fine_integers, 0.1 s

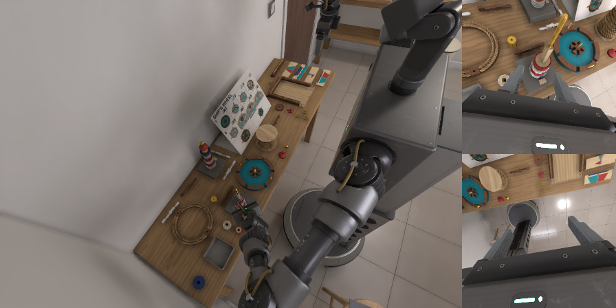R 339 -348 504, 0 0 -100, 0 -100 0, 110. L 406 344 154, 55 -40 -73, -60 -80 0, 58. Base. Camera 166 597 1118, 36 -41 -84, -87 -48 -14
33860,-34756,50396,-31405,-13,7,11000,40551,34432,15416,25908,-8629,10202,5848,0,0,0

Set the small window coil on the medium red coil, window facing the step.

33951,-34779,50374,-31406,-13,14,11000,40036,36349,14707,25948,-8939,9737,6148,-3,0,4
